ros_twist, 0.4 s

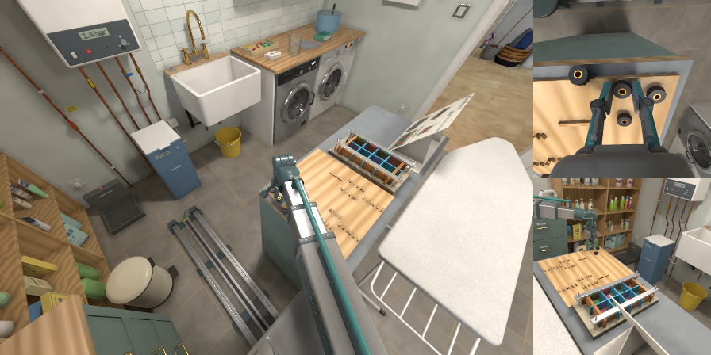R 366 526 868, -1 1 -100, 0 100 1, 29. Base. Camera 6 225 1613, 42 45 -79, 73 -68 0

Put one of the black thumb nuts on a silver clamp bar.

twist: {linear: {x: 0.000, y: 0.000, z: 0.054}, angular: {x: 0.00, y: 0.00, z: 0.00}}
gripper: {position: 0.001}
cmd_vel: {linear: {x: 0.000, y: 0.000}, angular: {z: 0.000}}
